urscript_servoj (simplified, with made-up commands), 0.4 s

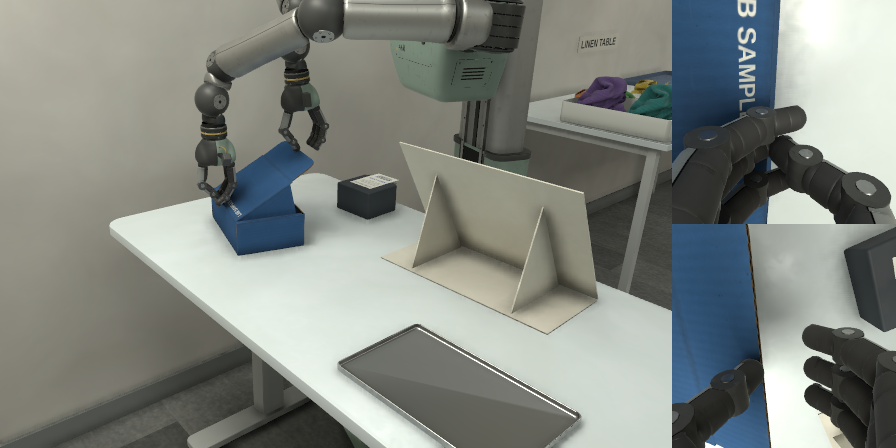R joints 113 16 -114 118 -64 19 5, 391 -42 962, -12 -1 -99, -99 -9 12, 26, tips 0 -23 145, 23 21 147, 0 21 147, -23 21 147. L joints 95 -9 -128 56 -59 25 -17, 611 -28 849, 0 0 -100, 100 6 0, 0, tips 0 -1 142, 23 4 143, 0 -10 149, -23 2 143. Torso joints 744. Base. Camera 822 1363 1361, -32 -87 -38, -94 34 2
right: servoj([1.9752, 0.2774, -1.9838, 2.0616, -1.1176, 0.3235, 0.0881])
right: rq_move(202)
right: set_thumb([0.000, -0.023, 0.145])
right: set_index([0.023, 0.021, 0.147])
right: set_middle([0.000, 0.021, 0.147])
right: set_ring([-0.023, 0.021, 0.147])
left: servoj([1.6648, -0.1610, -2.2367, 0.9692, -1.0329, 0.4419, -0.2922])
left: rq_move(255)
left: set_thumb([0.000, -0.001, 0.142])
left: set_index([0.023, 0.004, 0.143])
left: set_middle([0.000, -0.010, 0.149])
left: set_ring([-0.023, 0.002, 0.143])
set_torso([0.744])
set_base([0.000, 0.000, 0.0000])

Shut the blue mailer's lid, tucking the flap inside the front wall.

right: servoj([1.9369, 0.2705, -1.9936, 2.1063, -1.1024, 0.2288, 0.1602])
right: set_thumb([0.000, -0.023, 0.144])
right: set_index([0.023, 0.021, 0.146])
left: servoj([1.6572, -0.1612, -2.2392, 0.9696, -1.0289, 0.4356, -0.2910])
left: set_thumb([0.000, -0.010, 0.137])
left: set_middle([0.000, 0.004, 0.142])
set_base([0.000, 0.000, -0.0002])
